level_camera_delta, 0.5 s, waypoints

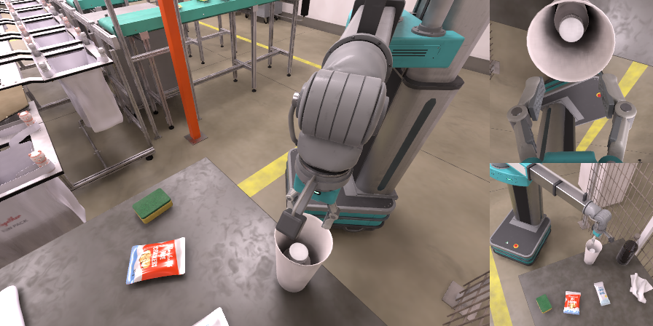R 93 331 212, 0 100 0, -86 0 50, 46. Camera 593, -2 70 71, 100 3 0

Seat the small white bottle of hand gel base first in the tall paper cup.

done
